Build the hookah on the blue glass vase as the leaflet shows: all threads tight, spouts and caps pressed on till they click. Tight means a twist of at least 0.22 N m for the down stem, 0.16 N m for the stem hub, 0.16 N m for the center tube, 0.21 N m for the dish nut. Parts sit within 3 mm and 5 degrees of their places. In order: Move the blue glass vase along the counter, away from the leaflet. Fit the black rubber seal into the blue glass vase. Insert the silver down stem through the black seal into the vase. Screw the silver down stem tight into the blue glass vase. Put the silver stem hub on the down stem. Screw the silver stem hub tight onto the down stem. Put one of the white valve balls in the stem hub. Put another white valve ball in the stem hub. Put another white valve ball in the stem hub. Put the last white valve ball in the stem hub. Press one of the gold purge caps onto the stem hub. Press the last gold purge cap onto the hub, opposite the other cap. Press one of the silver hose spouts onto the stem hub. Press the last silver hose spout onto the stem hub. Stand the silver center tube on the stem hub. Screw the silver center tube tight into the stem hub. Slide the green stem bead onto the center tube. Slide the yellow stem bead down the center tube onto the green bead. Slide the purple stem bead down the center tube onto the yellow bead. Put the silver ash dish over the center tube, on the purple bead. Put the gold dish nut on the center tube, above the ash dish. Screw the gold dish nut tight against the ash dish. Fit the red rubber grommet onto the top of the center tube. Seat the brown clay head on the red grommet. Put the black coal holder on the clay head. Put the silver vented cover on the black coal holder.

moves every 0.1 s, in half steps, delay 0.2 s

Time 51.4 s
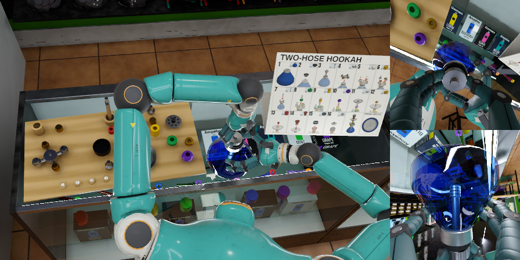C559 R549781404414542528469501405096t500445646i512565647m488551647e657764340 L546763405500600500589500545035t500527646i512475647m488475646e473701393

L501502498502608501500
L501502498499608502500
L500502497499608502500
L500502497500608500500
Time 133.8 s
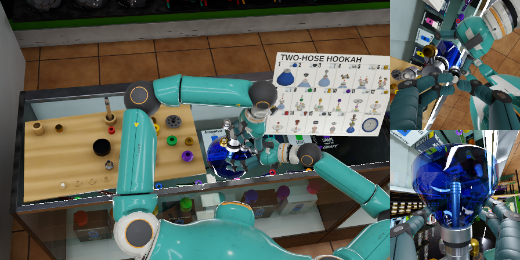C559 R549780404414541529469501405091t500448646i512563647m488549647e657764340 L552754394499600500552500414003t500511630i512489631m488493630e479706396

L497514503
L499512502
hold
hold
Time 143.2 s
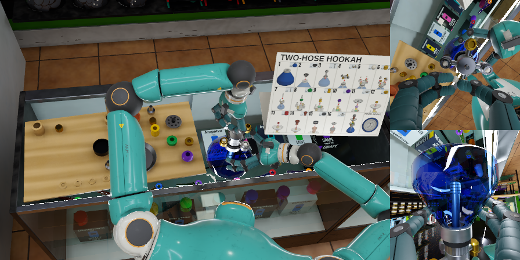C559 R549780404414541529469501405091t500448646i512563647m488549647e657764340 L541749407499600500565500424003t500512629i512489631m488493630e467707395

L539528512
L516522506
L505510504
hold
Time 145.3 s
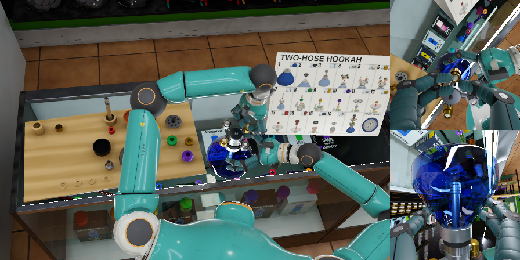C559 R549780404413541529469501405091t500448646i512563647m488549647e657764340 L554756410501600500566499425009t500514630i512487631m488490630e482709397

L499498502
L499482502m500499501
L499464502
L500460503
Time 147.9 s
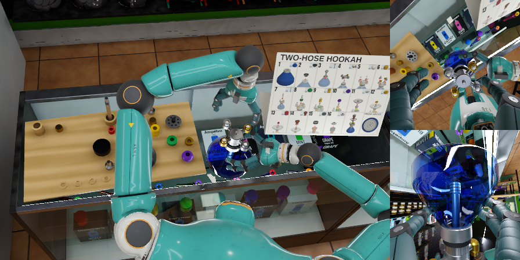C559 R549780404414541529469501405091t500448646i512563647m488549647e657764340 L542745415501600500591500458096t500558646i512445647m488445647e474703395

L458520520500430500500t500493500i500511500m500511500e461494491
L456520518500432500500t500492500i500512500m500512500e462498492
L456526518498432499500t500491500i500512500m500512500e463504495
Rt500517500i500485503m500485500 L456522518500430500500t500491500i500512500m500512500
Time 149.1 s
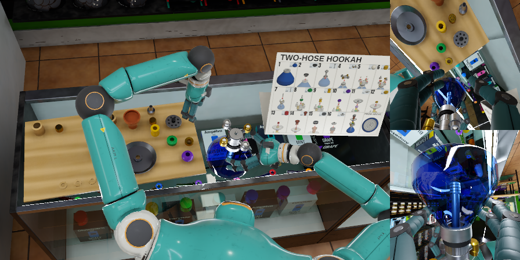C559 R549780404413541528469501405091t500448646i512563648m488549647e657764340 L514759426500600500541500591041t500533645i512474646m488474646e450705390

L456524518498430499500
L456524518500430500500
L456524518500432500500
L456524518500432500500
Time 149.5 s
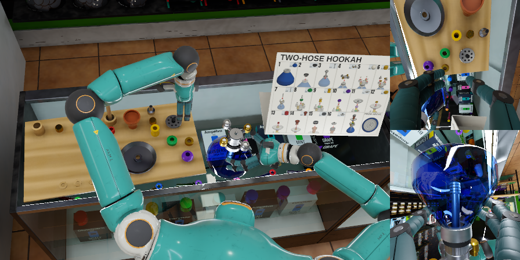C559 R549780404413541528469501405091t500448646i512563648m488549647e657764340 L504764430501600500489500599039t500529645i512473646m488473647e444705387

L458522520500430500500
L459524518500430500500e485500490
L453532519500432500500
L441544524500432500500
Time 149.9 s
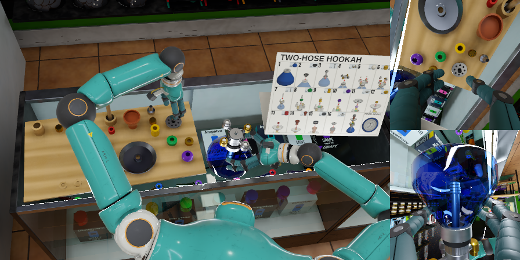C559 R549780404413541528469501405091t500448646i512563648m488549647e657764340 L495769433500600500441500581040t500529646i512472647m488472647e439707385

L437558526498436499500
L445560522500444500500
L463558516500460500500
L482554509
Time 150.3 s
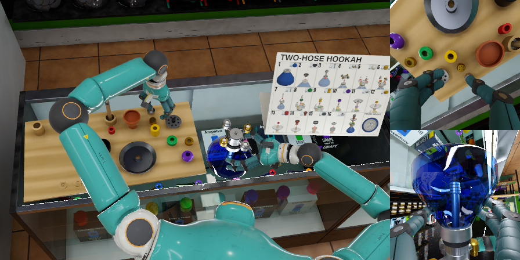C559 R549780404413541528469501405091t500448646i512563648m488549647e657764340 L483779438501600500410501543040t500529646i512472647m488472647e434710383

L492540504
L497518503
L499504502
hold
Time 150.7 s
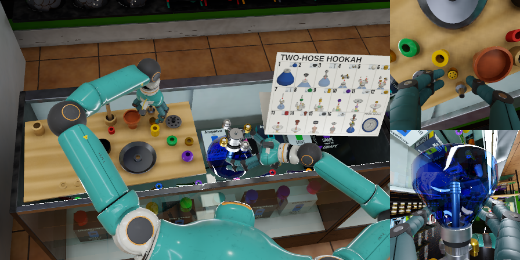C559 R549780404413541528469501405091t500448646i512563648m488549647e657764340 L479789439501600500405501531040t500529646i512472647m488472647e432714384

hold
L503520503
L505538504
L505538504499500502500
L500526503
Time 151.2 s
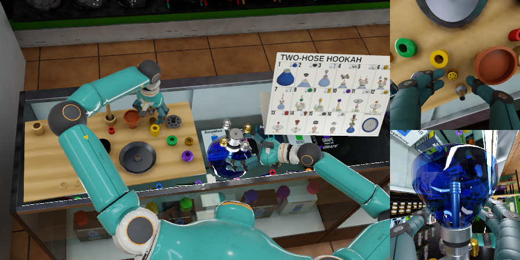C559 R549780404413541528469501405091t500448646i512563648m488549647e657764340 L479791439501600500405501532040t500529646i512472647m488472647e432714384

L499514502
L499506502
hold
hold
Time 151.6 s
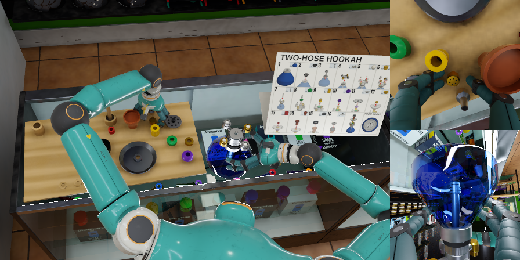C559 R549780404413541528469501405091t500448646i512563648m488549647e657764340 L479796440500600500405500532040t500529646i512472647m488472647e433717386

L499502502t500495500i500505500m500505500
hold
L499500502t500495500
Lt500495500i500505500m500505500
Lt500495500i500505500m500505500
Lt500495500i500505500m500505500
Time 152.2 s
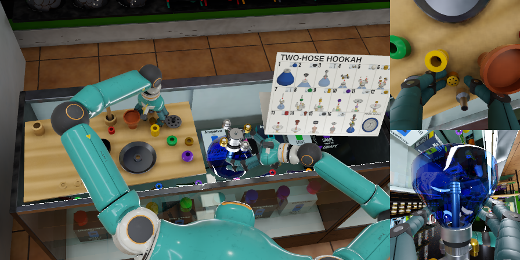C559 R549780404413541528469501405091t500448646i512563648m488549647e657764340 L479796440500600499405500532031t500525646i512477647m488476647e433717386

Lt500495500i500505500m500505500
Lt500495500i500505500m500505500
Lt500495500i500505500m500505500
L502500501t500499500i500502500m500502500
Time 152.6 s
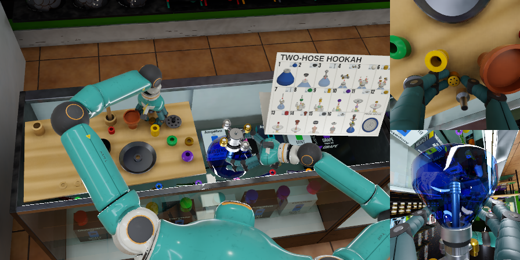C559 R549780404413541528469501405091t500448646i512563648m488549647e657764340 L479796440500600499405500532019t500519646i512482647m488482647e433717386

L502488501t500493497i500504498m500505498
L499476502t500487494i500509496m500509496e501484496
L499480502t500482492i500513495m500513495
hold
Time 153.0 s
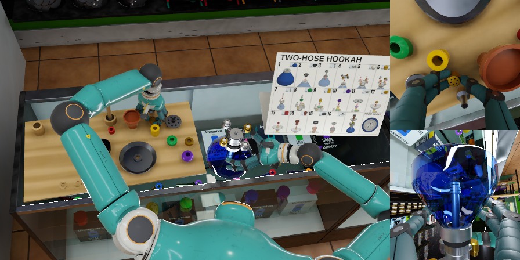C559 R549780404413541528469501405091t500448646i512563648m488549647e657764340 L480794440500600500405500532016t500517646i512484647m488484647e433716385

Lm500513495
hold
L502498501
L509476495
L521450487500502500500
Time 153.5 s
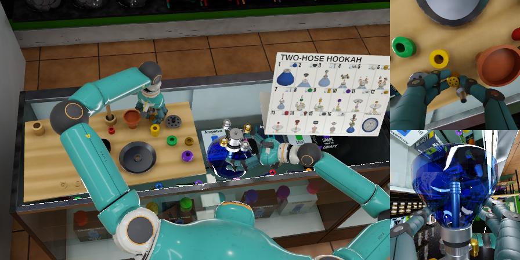C559 R549780404413541528469501405091t500448646i512563648m488549647e657764340 L479792440500600500405500532013t500515645i512485646m488484646e433714385

L541436472500506500500
L560432459500508500500
L571436452500512500500
L573440449500514500500
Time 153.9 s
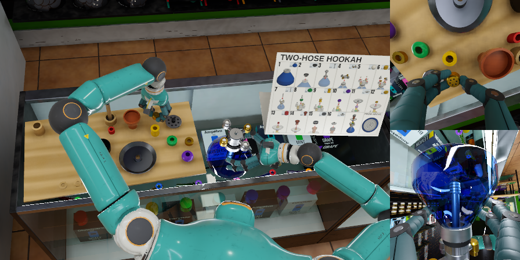C559 R549780404413541528469501405091t500448646i512563648m488549647e657764340 L484783436500600500406500534013t500515645i512485646m488484646e434711384

L575444448499516502500
L579446446497516500500e539464503
L579448446498516499500
L577446447500516500500
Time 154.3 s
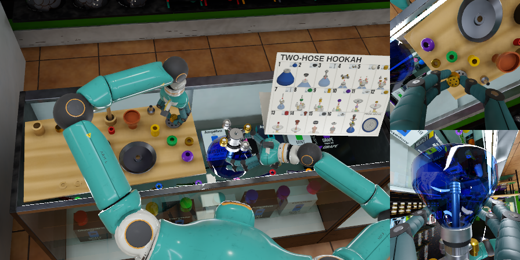C559 R549780404413541528469501405091t500448646i512563648m488549647e657764340 L500769425500600500410499543013t500515645i512485646m488484646e439704383

L577448447500516500500
L579448446498516499500
L580454444498514499500
L579464446498512499500
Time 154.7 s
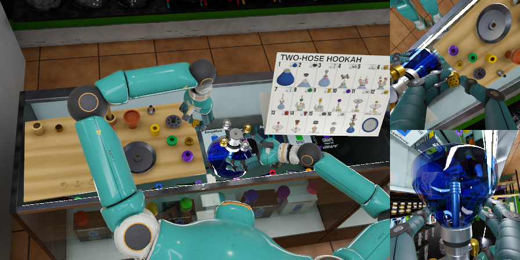C559 R549780404413541528469501405091t500448646i512563648m488549647e657764340 L517757413499600501416499554013t500515645i512485646m488484646e449696384

L565482456500510500500e552476499
Ri500487502 L547498469500506500500e540484499
L524504484
hold
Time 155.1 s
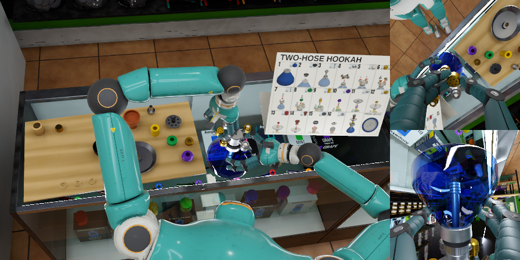C559 R549780404413541528469501405091t500448646i512563648m488549647e657764340 L533749401500600500421499561013t500515645i512485646m488484646e461690385

L499500502498500499500
hold
L499502504498500499500
L497508503498500493500
